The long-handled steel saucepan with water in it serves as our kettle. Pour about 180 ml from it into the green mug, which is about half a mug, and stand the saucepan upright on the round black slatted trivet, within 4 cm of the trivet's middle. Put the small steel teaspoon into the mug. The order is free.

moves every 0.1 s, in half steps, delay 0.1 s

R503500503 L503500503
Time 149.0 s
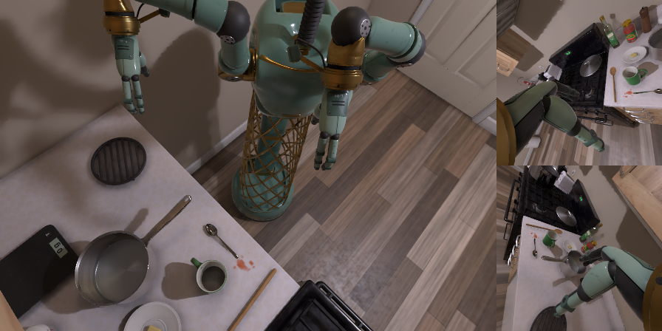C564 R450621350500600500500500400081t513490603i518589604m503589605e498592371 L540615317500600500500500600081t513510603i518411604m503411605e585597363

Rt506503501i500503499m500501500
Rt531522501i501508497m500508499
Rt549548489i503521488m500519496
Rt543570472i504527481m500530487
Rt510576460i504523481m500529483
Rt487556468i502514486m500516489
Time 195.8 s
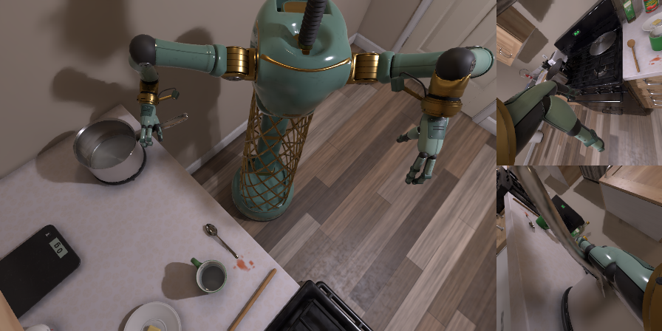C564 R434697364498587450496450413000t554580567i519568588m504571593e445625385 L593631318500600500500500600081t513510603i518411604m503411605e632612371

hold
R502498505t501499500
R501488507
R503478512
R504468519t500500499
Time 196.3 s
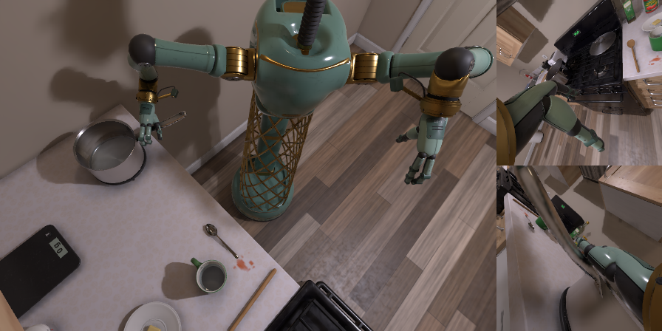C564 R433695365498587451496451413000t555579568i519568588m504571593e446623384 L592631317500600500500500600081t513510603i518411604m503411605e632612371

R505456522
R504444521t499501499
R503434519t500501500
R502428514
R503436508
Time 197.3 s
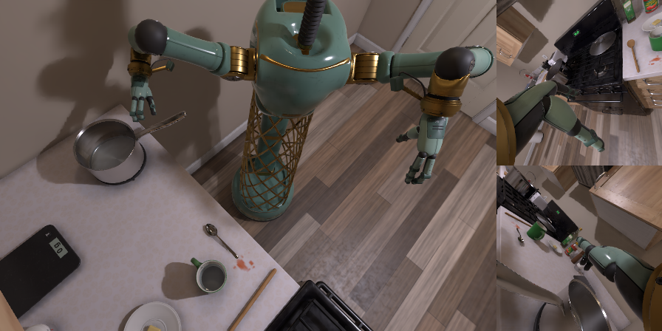C564 R434673370498587451496451413000t554580567i519568588m504571593e454611380 L592631318500600500500500600081t513510603i518411604m503411605e632612371

hold
hold
R504500502
hold
hold
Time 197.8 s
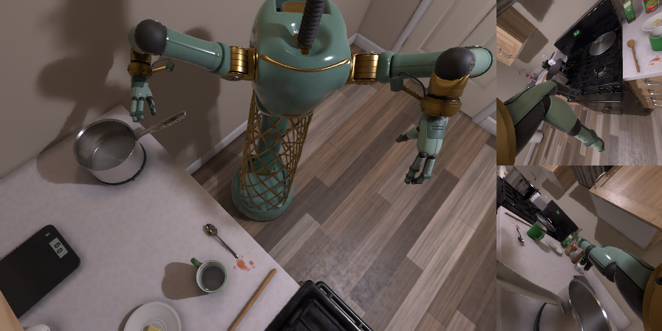C564 R434673370498587451496450413000t554580567i519568588m504571593e454611380 L592631318500600500500500600081t513510603i518411604m503411605e632612371

hold
Rt502498501i500500502
Rt509483511i498505509m500492497
Rt506457527i496513515m500477488
Rt484433535i495515513m501470478
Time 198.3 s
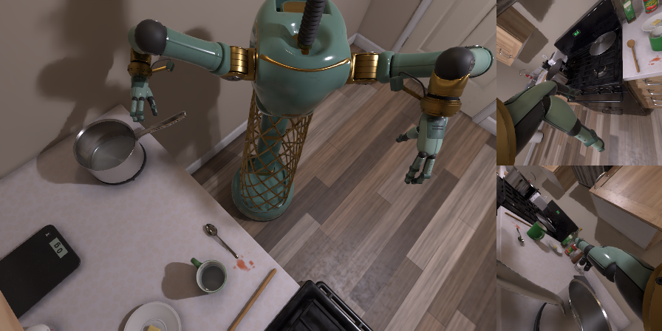C564 R434673370498587451496450413000t562565578i518574598m504561590e454611380 L592631318500600500500500600081t513510603i518411604m503411605e632612371

Rt452426526i495512506m501477476
Rt457447513i497505502
Rt469470500i499504500
Rm501498495
Rt493495498m501498496
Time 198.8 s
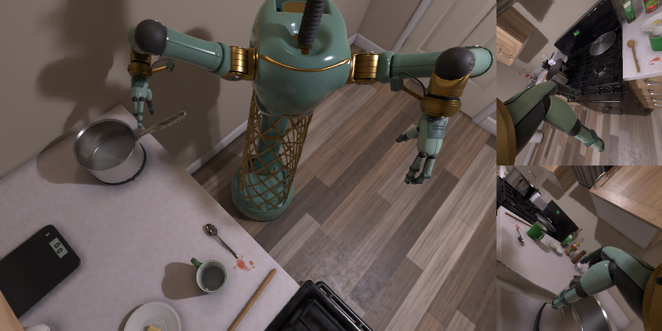C564 R434673370498587450496450413058t518493604i513588604m505538566e454611380 L592631318500600500500500600081t513510603i518411604m503411605e632612371

Ri500501500
R499502493501500503500t498507500i499493501m500499499
R490502478506502505500t499511497i499488496
R477504457515504511500t500515492i500488493
R467504435521508518500t500513487i500491488
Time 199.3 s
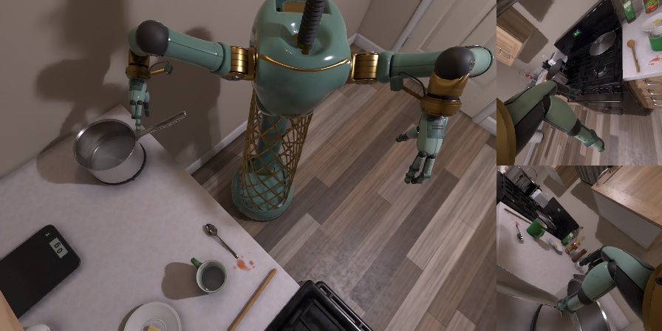C564 R432673366496589454497454411046t513499603i512578605m505537563e455610378 L592631318500600500500500600081t513510603i518411604m503411605e632612371

R466502419522512521500t500511490i500491489
R470496410518514519500t501510494i501490493
R477490404514516517500t501510498i501490497
R482484402510520517500t501512499i501491499
R493480403502522514500t500505499i500498499
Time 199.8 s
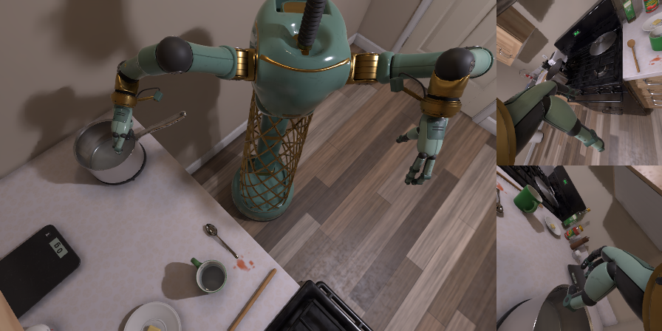C564 R423673343476593472492469405021t514516591i514563592m505537563e469607363 L592631317500600500500500600081t513510603i518411604m503411605e632612372

R505478404498522510500t500505498i501494497m500500498
R519478403497522507500t500499500i500495500m500500499
R528478403494522504500t500499500i500496501m500500501
R537482407494522499500t500501501i500498502m500500501
R548486412491522496500t500502500i500498500
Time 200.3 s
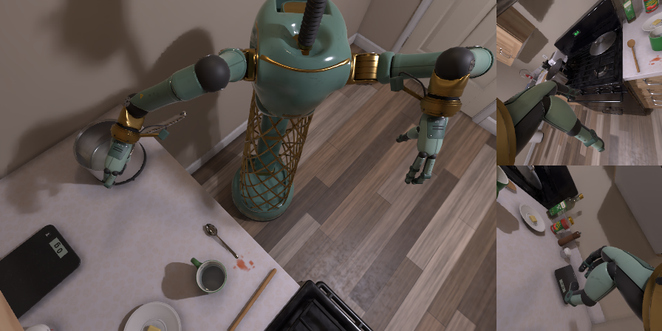C564 R427668313465591478473467409013t514521590i514556592m505536562e492608352 L592631318500600500500500600081t513510603i518411604m503411605e632612372

R558490419490522493500t501509497i502491496m500500498
R566494424491522490500t501502500i500499500m500501500
R572500431494520489500i500502501m500500501
R577504440496520485500m500500501
R584512450497520483500
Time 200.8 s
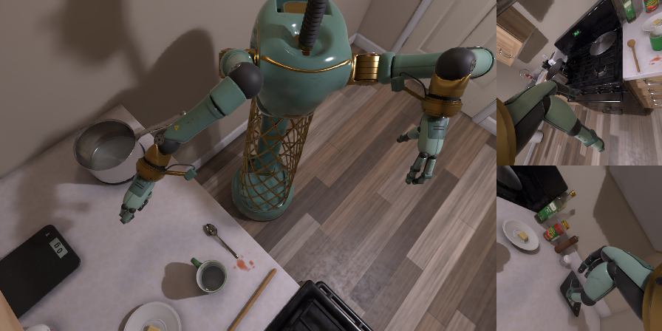C564 R443667294468593479454466418008t515525590i515554591m505537562e505609351 L593631318500600500500500600081t513510603i518411604m503411605e633612372

R587516458499518482500
R590520465500518480500
R589524472503518479500
R590530485506516481500e494508493
R589538498508516482500
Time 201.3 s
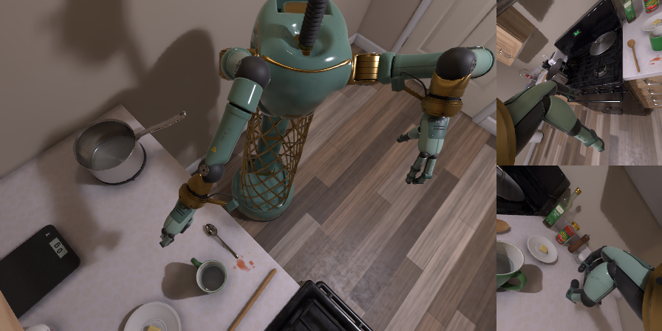C564 R468672284482597485435476428009t515524591i515555592m505537562e508607353 L593631318500600500500500600081t513510603i518411604m503411605e633612372

R587542506510516483500
R589546511513514482500
R585548511512512483500
R576550512511512485500e503534477
R557558510508510486500e494538473
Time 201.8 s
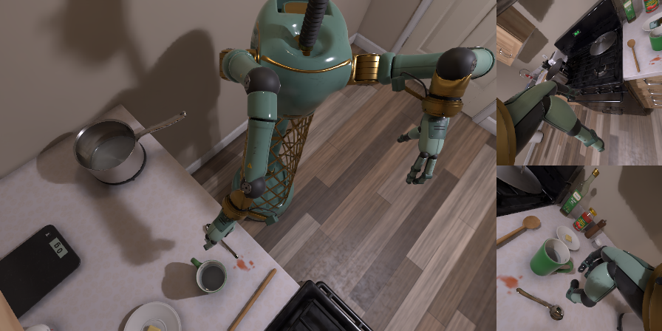C564 R495686285496600497422495438009t515524591i515555592m505537562e513614350 L593631318500600500500500600081t513510603i518411604m503411605e632612372

R532566508504506491500e494544473
R513574506e497552472
R503576503e496556474
R500566504e498552479
R498548505
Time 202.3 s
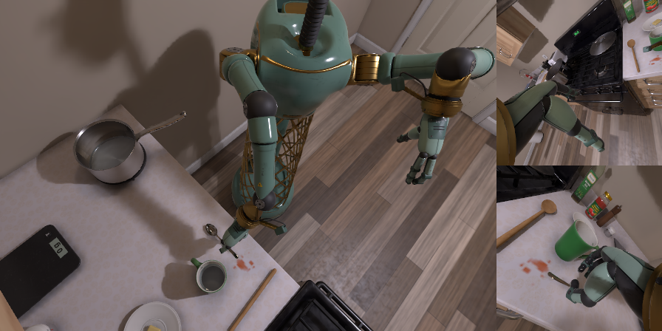C564 R500704286500600500420500440009t515524591i515555592m505537562e513623345 L593631318500600500500500600081t513510603i518411604m503411605e632612372

R498528504
hold
hold
hold
hold
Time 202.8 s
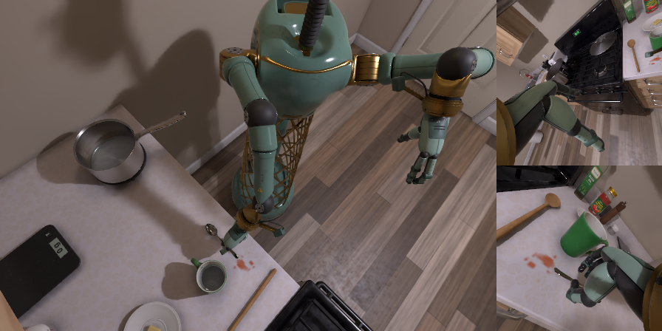C564 R501709286500600499420500440009t515524591i515555592m505537562e513628343 L593631318500600500500500600081t513510603i518411604m503411605e632612372

hold
R498500505
R495500506
R493500506
hold
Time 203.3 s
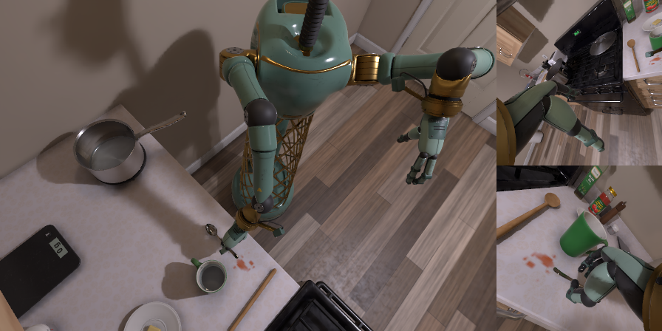C564 R500709286500600499420500440009t515524591i515555592m505537562e513628343 L593631318500600500500500600081t513510603i518411604m503411605e632612372

hold
R498502504
R493512501500498500500
R487524499500496500500
R484534497500494500500
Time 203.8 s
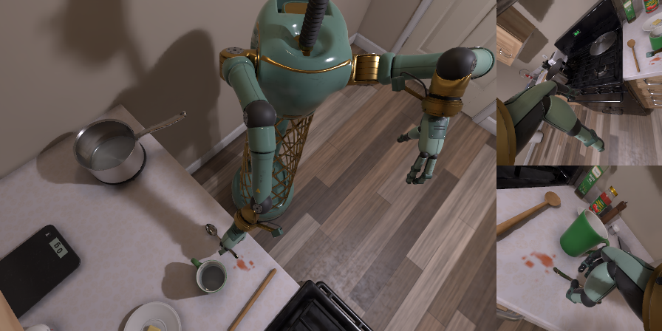C564 R499711286500600500421500439009t515524591i515555592m505537562e513629343 L593631318500600500500500600081t513510603i518411604m503411605e632612372

R484538497500494500500
R489532500
R495524502
R498516505
R499512506
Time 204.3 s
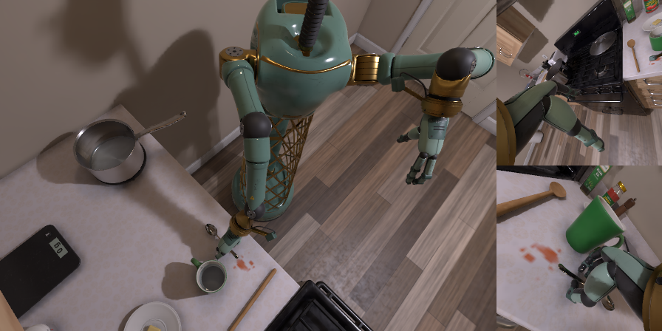C564 R496719284500600500423500437009t515524591i515555592m505537562e511636341 L593631318500600500500500600081t513510603i518411604m503411605e632612372

hold
hold
hold
R498504504i499500500
Rt500504500i500496500
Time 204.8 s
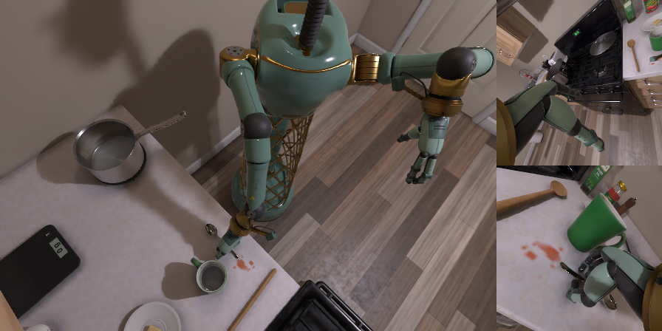C564 R497720285500600500423499437009t515524590i515555591m505537562e512638341 L593631318500600500500500600081t513510603i518411604m503411605e632612372

Rt500505500
Ri500496501
Ri500496501
Ri500496501
Ri501496500
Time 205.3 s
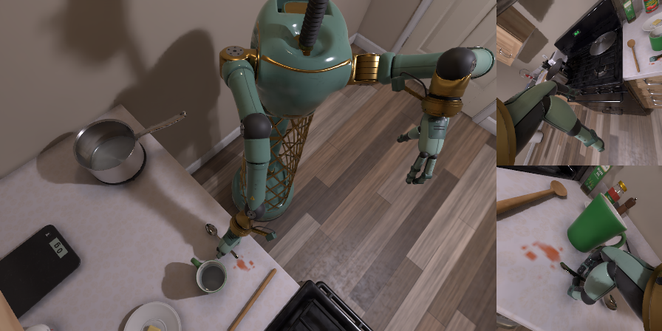C564 R497720285500600500423499437002t515529590i515550591m505537562e512638341 L593631318500600500500500600081t513510603i518411604m503411605e632612372

Rt500502500i501496500
Rt500501500i500501500
Ri500499500
Rt500503498i500497498m500500497
hold
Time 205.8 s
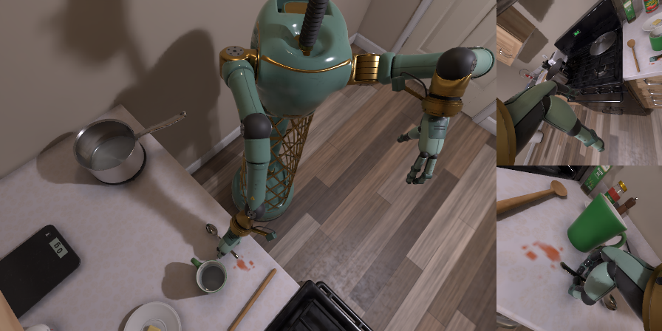C564 R497720285500600500423499437000t515530590i516548591m505537562e512638341 L593631318500600500500500600081t513510603i518411604m503411605e632612372

Rt501503499i501496499
Rm500500497
Ri500497500
Rt500504499m500500497
R498498504i500497499m500500497
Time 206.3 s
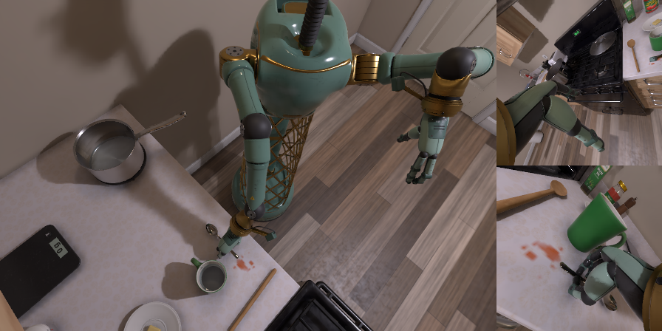C564 R497720285500600500423499437000t515530590i516546591m505537557e512638341 L593631318500600500500500600081t513510603i518411604m503411605e632612372

R498494505
R498488505
R498484505m500501498
R498474504
R499466506
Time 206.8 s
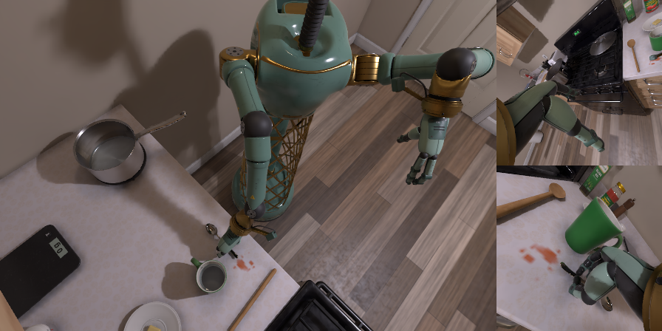C564 R497717285500600500423500437000t514531590i516546591m505537554e512636341 L593631317500600500500500600081t513510603i518411604m503411605e632612372

R498460505m500500501
R498460504
R498468504
R498476504
hold
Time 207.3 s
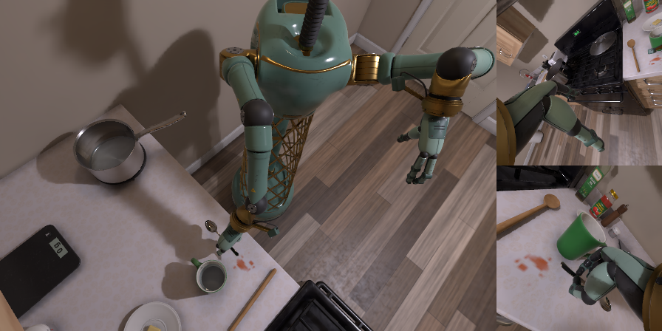C564 R497708285500600500423500437000t514531590i516546591m505537555e511628343 L593631318500600500500500600081t513510603i518411604m503411605e632612372

R498496505
hold
hold
R500490504
R502480505499500497500
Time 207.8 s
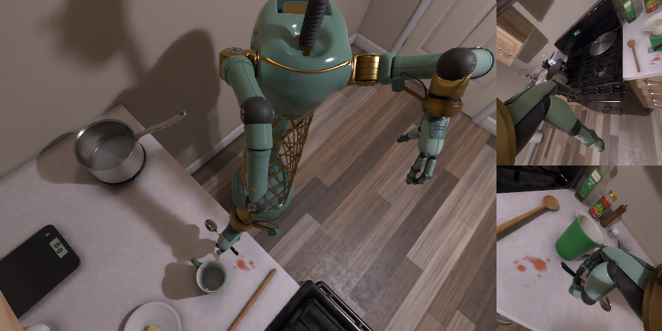C564 R497707285500600500423500437000t514531590i516546591m505537555e511626343 L593631318500600500500500600081t513510603i518411604m503411605e632612372

R502468505496500494500
R502456501492500492500
R498448495489502486500
R494446489484502482500
R492448483481502478500
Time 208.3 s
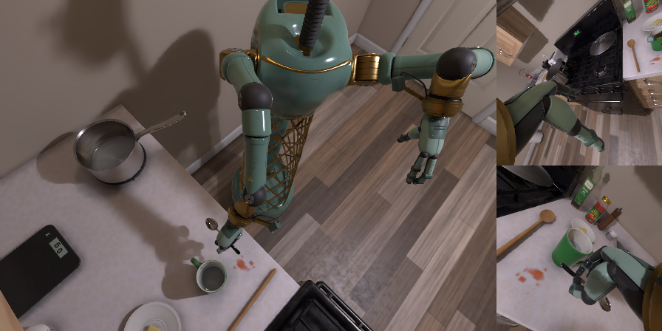C564 R498695283508599493422502437000t514531590i516546591m505537555e510618346 L593631318500600500500500600081t513510603i518411604m503411605e632612372

R491452481479504478500
R491456481479504478500
R491458481479502478500
R491462481478502479500
R490464483478502479500
